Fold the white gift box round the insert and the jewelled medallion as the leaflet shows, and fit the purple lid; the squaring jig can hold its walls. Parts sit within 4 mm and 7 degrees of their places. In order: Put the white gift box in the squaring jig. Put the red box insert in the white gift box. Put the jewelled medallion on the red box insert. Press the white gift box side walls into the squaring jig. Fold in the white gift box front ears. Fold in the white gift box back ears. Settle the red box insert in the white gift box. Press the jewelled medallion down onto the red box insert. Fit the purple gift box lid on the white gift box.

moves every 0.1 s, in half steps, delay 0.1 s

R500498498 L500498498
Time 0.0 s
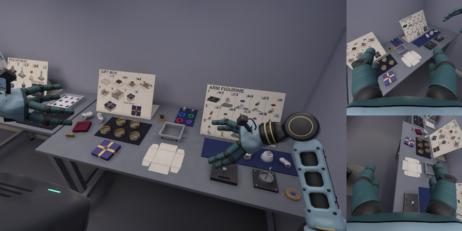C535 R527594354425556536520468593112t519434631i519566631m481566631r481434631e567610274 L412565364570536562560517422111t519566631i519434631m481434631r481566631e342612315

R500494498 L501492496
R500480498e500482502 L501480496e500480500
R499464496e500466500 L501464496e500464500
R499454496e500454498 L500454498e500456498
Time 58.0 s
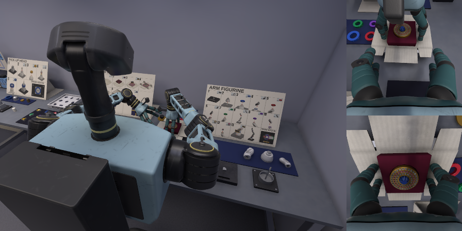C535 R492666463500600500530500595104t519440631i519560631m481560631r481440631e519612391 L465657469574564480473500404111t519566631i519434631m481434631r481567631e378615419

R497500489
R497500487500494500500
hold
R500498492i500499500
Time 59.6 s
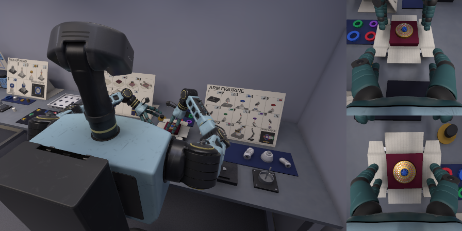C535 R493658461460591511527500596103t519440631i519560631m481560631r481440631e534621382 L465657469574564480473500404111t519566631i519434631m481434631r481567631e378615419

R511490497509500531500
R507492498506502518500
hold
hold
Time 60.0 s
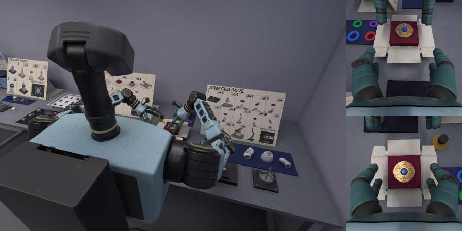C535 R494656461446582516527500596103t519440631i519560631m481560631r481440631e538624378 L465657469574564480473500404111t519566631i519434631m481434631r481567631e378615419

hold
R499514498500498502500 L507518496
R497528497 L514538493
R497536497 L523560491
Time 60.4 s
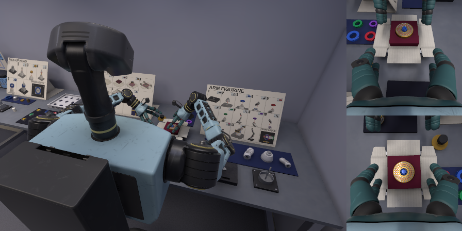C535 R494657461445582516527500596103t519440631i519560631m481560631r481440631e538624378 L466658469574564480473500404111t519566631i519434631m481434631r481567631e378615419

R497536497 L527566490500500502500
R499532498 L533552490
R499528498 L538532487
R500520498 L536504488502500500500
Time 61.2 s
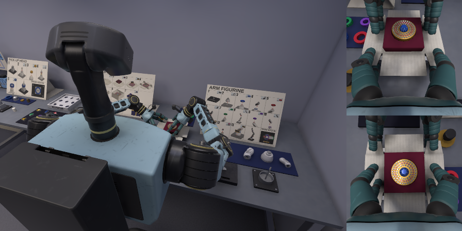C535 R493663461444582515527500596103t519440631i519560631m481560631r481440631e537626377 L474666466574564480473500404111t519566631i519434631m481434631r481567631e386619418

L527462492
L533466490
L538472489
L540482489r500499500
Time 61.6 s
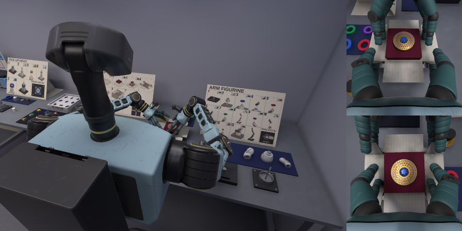C535 R493664461445582516527500596103t519440631i519560631m481560631r481440631e537626377 L478660465574564480473500404111t519566631i519434631m481434631r481566631e387618419

L538492489
Rm500499501 L529498491
L516498494r500499500
L502492499e501490504
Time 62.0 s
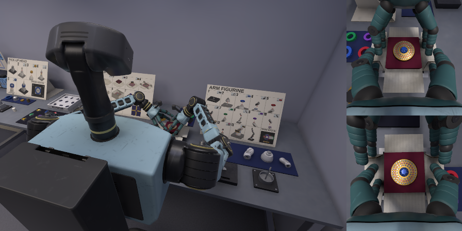C535 R493663461445582516527500596103t519440631i519560631m481560631r481440631e537626377 L484659464574564479473500404111t519566631i519434631m481434631r481566631e390617420

Rr500501501 L494484501
L487478503m500500499
L485474503
L485474504
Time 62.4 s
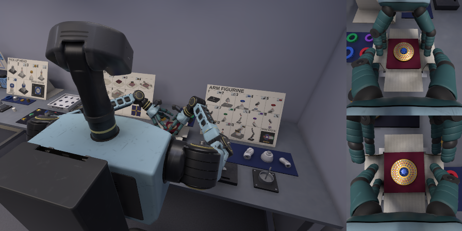C535 R494663461445582516527500596103t519440631i519560631m481560631r481440631e537626377 L483657464574564480473500404111t519566631i519434631m481434631r481565631e389616420

L487474503
L489482503m500500501r500501500
hold
hold
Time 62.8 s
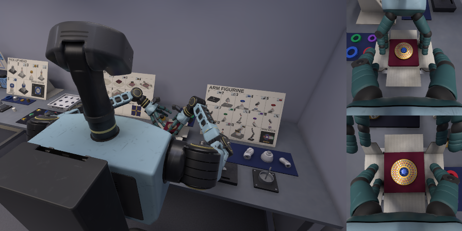C535 R494663461445582516527500596103t519440631i519560631m481560631r481440631e536626377 L480653464574564480473500404111t519566631i519434631m481434631r481566631e387614421

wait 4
Rm500499500 L502500500
hold
hold
hold
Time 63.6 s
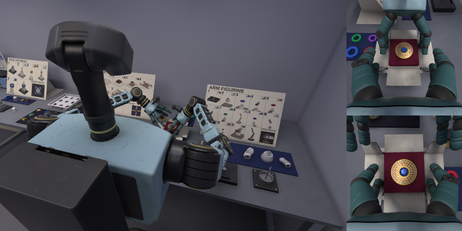C535 R494663461445582516527500596103t519440631i519560631m481560631r481440631e536626377 L480653465574564479473500404111t519566631i519434631m481434631r481566631e387614421

hold
R503490497501500506500 L518506494504500515500t500495500i500505500m500505500r500495500
R510472494503500511500 L535510490507500531500
R538464487505500520500r500501500 L548518487511500540500i500505500r500495500
R574464477508500527500 L549524485511500540500t500501500i500501500m500501500r500498500
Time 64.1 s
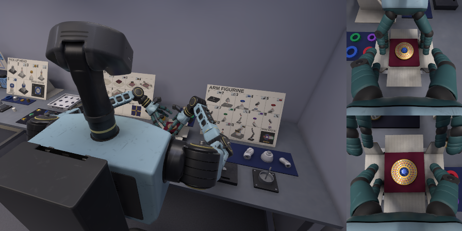C535 R494663461443581515527501596103t519440631i519560631m481560631r481440632e537626377 L482654464570569480473500404108t519562632i519437631m481437632r481563631e389613422

R605480466508500533500m500501500r500500499 L534536486509500531500t500495501i500509502m500509502r500490502
R618498465510500535500t500494500i500506500m500506500r500494500 L521544491t500499500i500501500m500500499r500499500
R591530473507500529500r500493500 L507548496504500509500t500494501i500509502m500508502r500491502
R551558486t500495500m500505500 L502542499t500502499i500498499m500497499r500502499
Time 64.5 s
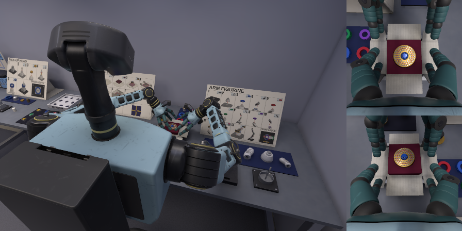C535 R507658457431570519527500596105t519439631i519561631m481561631r481440631e544628370 L488659463556581484473499404099t519559632i519443632m481442632r481557632e398610423

R507564498 L498530500i500497499m500498499r500503499
R478550505501498502500i500501500
R467526508 Lm500496498r500504499
R465504510 Lm500497499r500505499
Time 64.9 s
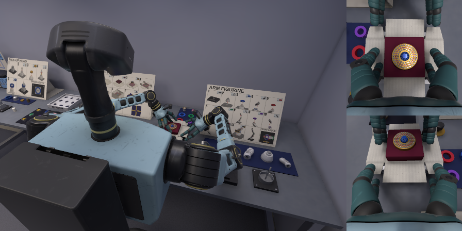C535 R512666456426564520527500596112t519434631i519566631m481566631r481434631e544630369 L489663463555582485473500404102t519560631i519441632m481442632r481556632e400611423

R469482509 Lr500506499
R476468506 Lm500496499
R476460505 Lr500507499
R474458506
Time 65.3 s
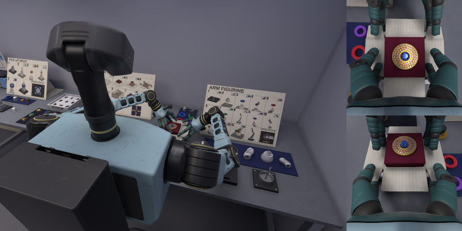C535 R508666457426564520526500597112t519434631i519566631m481566631r481434631e542630370 L489663463555582484473500404104t519560631i519440631m481441631r481558632e400611423

R465462508 Lm500497500r500505499
R460468511 Lm500498500
R456480510
R458490510 Lr500501499
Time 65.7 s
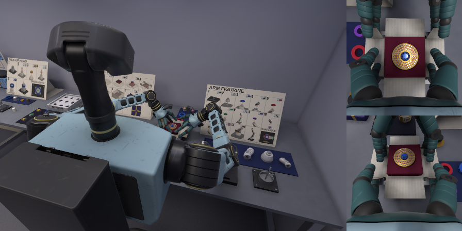C535 R503660458426564520526500597112t519434631i519566631m481566631r481434631e541630371 L489664463555582485473500404104t519560631i519440631m481438630r481563631e400611423

R469498507m500499500r500501500 Lm500501501
R481498504 Lm500502501r500499500
R496492499 Lr500498501
R505484497r500501500 Lm500503501r500497501
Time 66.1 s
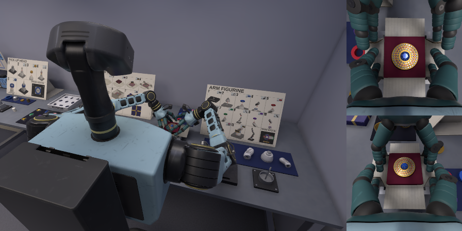C535 R498659460426564520526500597112t519434631i519566631m481566631r481434631e539630372 L489664463555582485473500404104t519560631i519440631m481437630r481564630e400611422

R513478497 Lm500504501r500496501
R514474495
R515474496 Lm500505502r500495502
R514474495 Lr500494502
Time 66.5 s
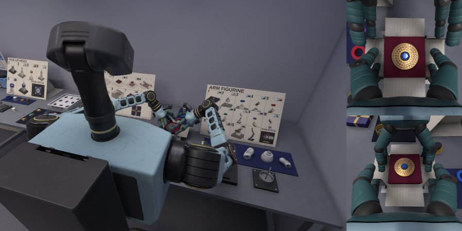C535 R500656459426564520526500597112t519434631i519566631m481566631r481434631e540629372 L489664463555582485473500404104t519560631i519440631m481437630r481564630e400611422

R511482497r500499500 Lm500506502r500493502
hold
Lm500507502r500492503
Lm500508502r500491503
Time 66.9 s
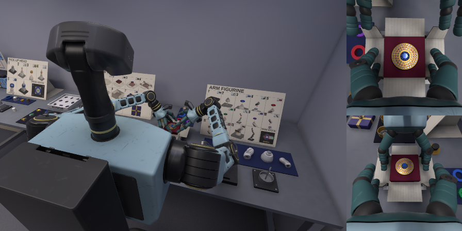C535 R502653459426564520526500597112t519434631i519566631m481566631r481434631e542628372 L489664463555582485473500404104t519560631i519440631m481437630r481564630e400611422

hold
Lm500509502r500490503
Lr500489503
Lm500510502r500488503
R498500501
Lm500511503r500487503
Lm500511503r500487503
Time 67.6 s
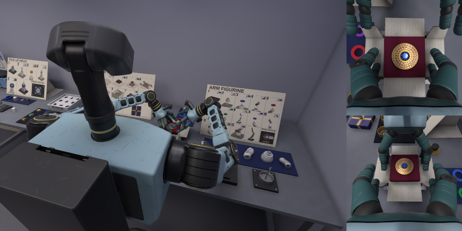C535 R502653459426564520526500597112t519434631i519566631m481566631r481433631e542628372 L489664463555582485473500404104t519560631i519440631m481438630r481563630e400611423

Lm500512503r500486503
R500500500
Lm500512503
Lr500487504
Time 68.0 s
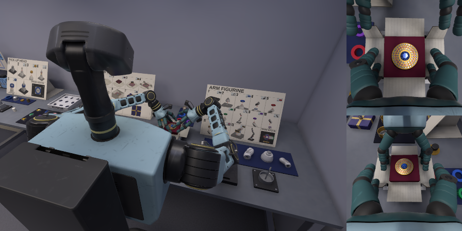C535 R502653459426564520526500597112t519434631i519566631m481566631r481433631e542628372 L489664463555582484473500404104t519560631i519440631m481439630r481561630e400611423

Lm500512503
hold
Rt500503500i500496500m500496500r500504500 L499510498
R491498502498502493500t500512500i500488500m500487500r500512500 L499496498499500496500
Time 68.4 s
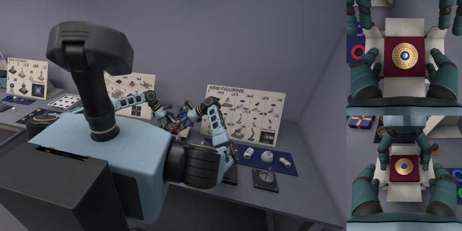C535 R502653459426564520526500597112t519434631i519566631m481566631r481434631e542628372 L489663463555582484473500404104t519560631i519440631m481440631r481560631e400611423

R483494504496502485500t500512500i500488500r500512500 L497480497498500491500
R474490506494502476500t500512500i500488500m500488500r500511500 L494462499497500487500
R470488505493502471500t500511500i500489500m500489500r500511500 L487446501496500485500m500504501r500494501e470488505
R470488503494502472500t500512500i500488500m500488500r500511500 L461434507495500480500m500496499r500503499
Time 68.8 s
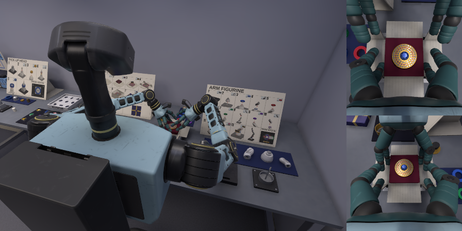C535 R499652460431570519527500596089t519448631i519553631m481552631r481446631e541627373 L489661463558580484473500404104t519560631i519440631m481448633r481551634e398611423

R470490503494502476500t500511500i500488500m500488500r500511500 L431432512494500476500m500495499r500505498
R474494504496500483500t500511500i500489500m500489500r500511500 L399438510492502473500m500494499r500506498
R476498505497500489500t500512500i500489500m500489500r500511500 L377446499492504475500m500495499r500506498
R479500503t500512500i500488500m500488500r500511500 L368462476494506482500m500496499r500505499
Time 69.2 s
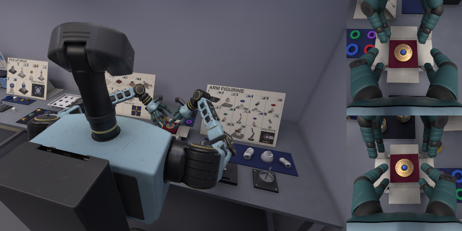C535 R495651461441579517528500596062t519462631i519540631m481539631r481459631e539624377 L478650465567572481473500404104t519561631i519440631m481443632r481556632e387610423

R481502504499500496500t500512500i500488500m500488500r500512500 L368476451497508489500
R481502502t500512500i500488500m500488500r500512500 L370490433498510493500
R483502502499500496500t500512500i500488500m500488500r500512500 L372496424497510497500t500497500i500503500m500502500r500498500e383490441
R483502502t500513500i500487500m500487500r500513500 L373500420497510497500t500488500i500512500m500511500r500489500e387480433
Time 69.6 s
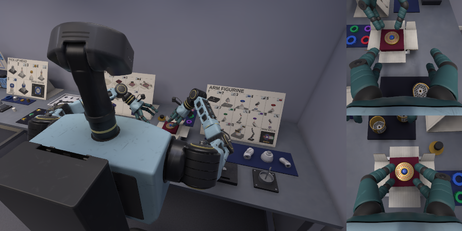C535 R492652462443580516527500596034t519477631i519527631m481526631r481472632e537624379 L458646458571567478470501405104t519560631i519440631m481440631r481560631e367612416

R483502504499500496500t500506500i500487500m500488500r500513500 L373500420496512499500
R483502504t500506500i500494500m500494500r500508500 L373500420498512500500t500489500i500511500m500511500r500490500
R483502502501500496500i500495500m500495500r500506500 L373498420498512500500t500489500i500511500m500510500r500490500
R487502501t500504499i500495498m500495498r500505498 L373500420498512500500t500488500i500511500m500511500r500489500
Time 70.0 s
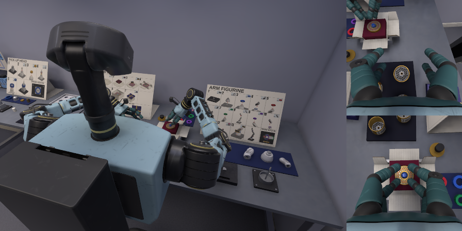C535 R489652463444582515527501596012t519486631i519515632m481514631r481484632e535623380 L438646446571566474465501406079t519548631i519452631m481451631r481549632e349608405

Rt500501500i500497500m500498500r500503500 L373502420496512499500t500489500i500511500m500511500r500490500
Ri500499500r500502500 L375512422496512499500t500489500i500511500m500511500r500490500
Rt500499500 L377522423497510497500t500488500i500511500m500511500r500489500
L393528433499510498500t500488500i500512500m500511500r500489500
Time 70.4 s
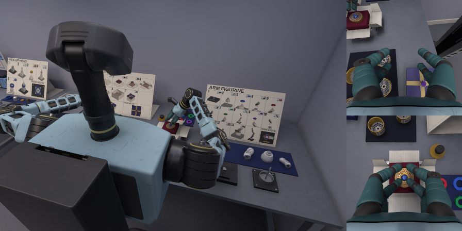C535 R488653463445582516527500596007t519488631i519512631m481512631r481488631e534622381 L418647434570565470461500408052t519534631i519465631m481464632r481537632e336599391

L411530443498508500500t500495500i500507500m500511500r500488500
L442524461t500496500i500506500m500506500r500494500
Li500501499m500502499r500497499
L488506489t500494499i500507498m500506498r500494498
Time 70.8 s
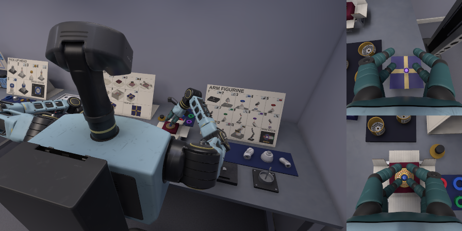C535 R488653463445582516527500596008t519488631i519512631m481512631r481488631e534622381 L404652426569564467457500410035t519525631i519474632m481474632r481526632e331589382

L497500495500502500500t500499500i500502500m500502500r500497500
Lm500502500r500498500
hold
hold
hold
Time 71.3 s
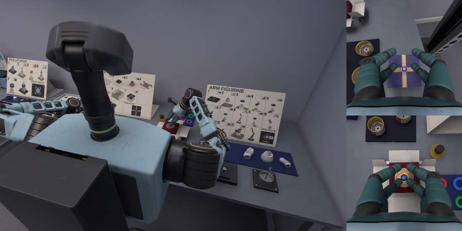C535 R488653463445582516527500596008t519488631i519512631m481512631r481488631e534622381 L403652425569564467457500410031t519523631i519476631m481477631r481523631e331588381

hold
R503498495
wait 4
R499500498501500506500t500491500i500509500m500509500r500490500
R498500500503500513500t500479500i500521500m500521500r500479500
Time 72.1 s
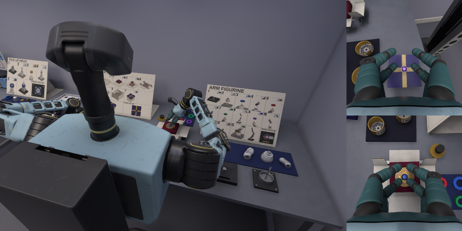C535 R488653463445582516527500596008t519488631i519512631m481512631r481488631e535623380 L403652425569564467457500410031t519523631i519476631m481477631r481523631e331588381

R496502501504498517500t500468500i500532500m500532500r500468500
R496502501505498520500t500463500i500538500m500538500r500462500 L503498497
R494502501505498522500m500528499
R494502501505498520500t500500499i500503499m500503499r500497499
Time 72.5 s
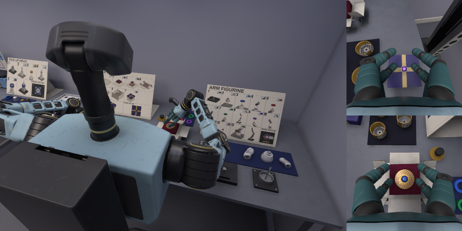C535 R488653463439577517527500596066t519457632i519540632m481540633r481460632e534624379 L403652425569564467457500410031t519523631i519476631m481477631r481523631e331589381

R496502499504500515500t500498500i500505499m500505499r500495499
Rt500493499i500508499m500508499r500492499e505502497
R500500498
hold
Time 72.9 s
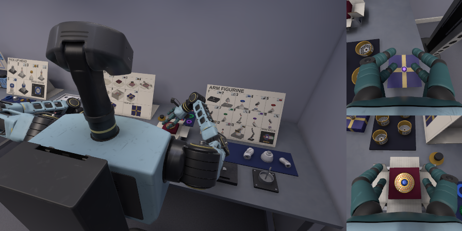C535 R486653464432571518526500596089t519447632i519552632m481552632r481447632e534626378 L403652425569564467457500410031t519523631i519476631m481477631r481523631e331588381

Rt500498500
hold
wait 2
R500512498500498500500
R500524498
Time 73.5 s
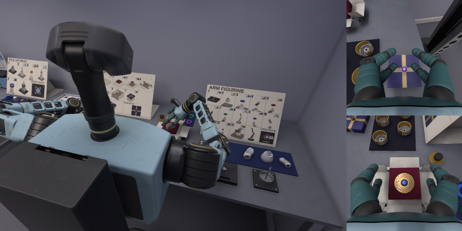C535 R486653464432571518527500596103t519440631i519560631m481560631r481440631e535626378 L403652425569564467457500410031t519523631i519476631m481477631r481523631e331589381

R500534498
R501536496
R501534496
R501530496
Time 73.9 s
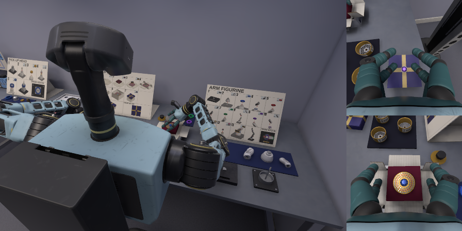C535 R486657464432571518526501597103t519440631i519560631m481560631r481440631e534626378 L403652425569564467457500410031t519523631i519476631m481477631r481523631e331589381

R500520498
hold
hold
R503500497
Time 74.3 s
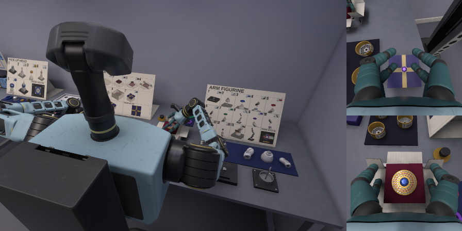C535 R486661464432571518526501597103t519440631i519560631m481560631r481440631e533627378 L403652425569564467457500410031t519523631i519476631m481477631r481523631e331589381

Rt500506500i500494500m500495500r500505500
Rt500510500i500490500r500510500
Rt500505500i500495500m500495500
Rt500505500i500496500m500495500r500504500
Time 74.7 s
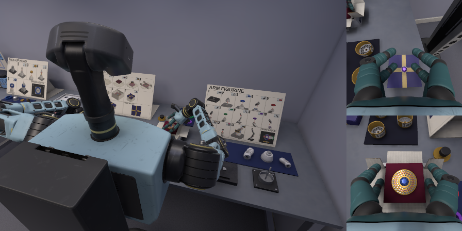C535 R486662463432571518526500597090t519447631i519554631m481556631r481446631e533628378 L403652425569564467457500410031t519523631i519476631m481477631r481523631e331589381

Ri500497500m500495500r500503500
Rt500502500m500497500r500503500
Rt500509501i500485501m500486502r500515501
Rt500516500i500475499m500475500r500526499
Rt500515500i500477499m500475500r500526499
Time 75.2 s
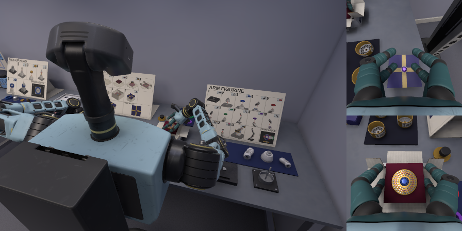C535 R486662463432571518526501597081t519451631i519549631m481551631r481450631e533628378 L403652425569564467457500410031t519523631i519476631m481477631r481523631e331589381

Rt500494499i500509499m500499499r500500499
hold
Rr500499500
hold
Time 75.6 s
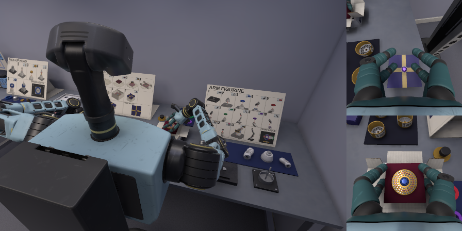C535 R486662463432571518526500597069t519455631i519541632m481551631r481450631e533628377 L403652425569564467457500410031t519523631i519476631m481477631r481523631e331589381

R500494498m500497500
R503492497t500499500r500502500
R507492496m500497501r500503500
R512494495m500497501
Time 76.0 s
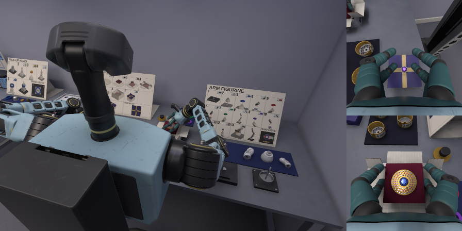C535 R486661464432571518526501597082t519451631i519549631m481551630r481448631e533627378 L403652425569564467457500410031t519523631i519476631m481477631r481523631e331589381

R514498493502502500500r500504500
R514498493
R510502494500504500500m500496500
R507504496r500504501
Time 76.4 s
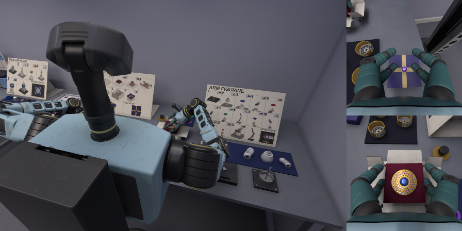C535 R488661463432571519526500597082t519451631i519549631m481551631r481449631e535628377 L403652425569564467457500410031t519523631i519476631m481477631r481523631e331589381

hold
Rt500494500i500506500m500501501r500499501
Rt500489500i500511500m500508501r500492501
Rm500509501r500491501
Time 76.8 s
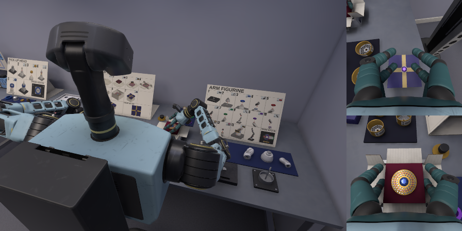C535 R489662463432571519527500596084t519449631i519550631m481551631r481449631e535628376 L403652425569564467457500410031t519523631i519476631m481477631r481523631e331589381

Rm500508500r500492500
Rr500497500
Rr500499499
R501496496
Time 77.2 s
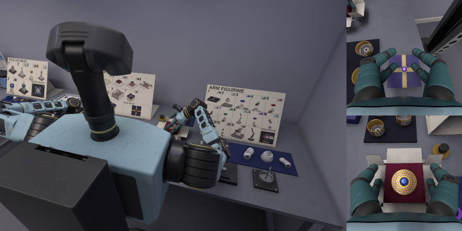C535 R489662463432571519528500596104t519439631i519560631m481560631r481440632e535628376 L403652425569564467457500410031t519523631i519476631m481477631r481523631e331589381

R501484496
R501470496
R502456499
R500452498
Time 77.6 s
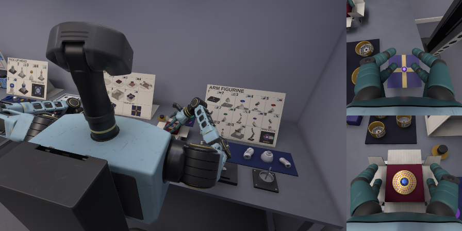C535 R489659463432571519528500596104t519439631i519560631m481560631r481440631e535628376 L403652425569564467457500410031t519523631i519476631m481477631r481523631e331589381

R500458498499500494500
R499466498497498487500t500506500i500494500m500495500r500507500
R496480499494498476500t500512500i500488500m500489500r500513500
R494488499491498471500t500512500i500488500m500489500
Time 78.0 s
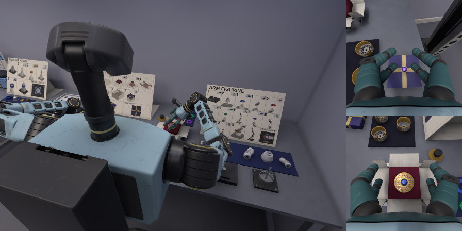C535 R489653463435574518527500596099t519443631i519558631m481558632r481443631e536626377 L403652425569564467457500410031t519523631i519476631m481477631r481523631e331589381

R496494501494500476500t500512500i500488500m500490499r500512500
R498496500496500485500t500512500i500488500m500490499r500512500
Rt500512500i500488500m500489500r500512500
Rt500512500i500488500m500488500r500512500
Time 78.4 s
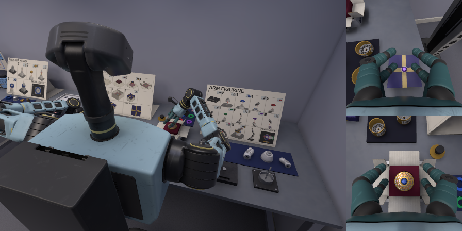C535 R488652463444582515527500596069t519458631i519543631m481545631r481457631e535622381 L403652425569564467457500410031t519523631i519476631m481477631r481523631e331589381

Rt500512500i500488500m500488500r500512500
Rt500512500i500488500m500488500r500512500
Rt500512500i500488500m500488500r500512500
Rt500512500i500488500m500488500r500512500
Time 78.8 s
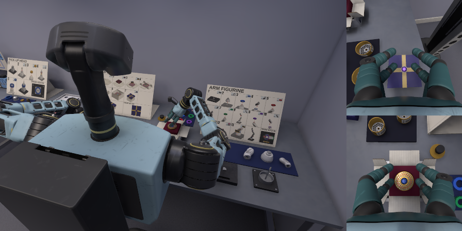C535 R488652463445582515527500596041t519473631i519530631m481532631r481471631e535622381 L403652425569564467457500410031t519523631i519476631m481477631r481523631e331589381

Rt500512500i500487500m500488500r500512500
Rt500505500i500487500m500488500r500512500
Rt500505500i500494500m500488500r500505500
Rt500504500i500495500m500495500r500505500
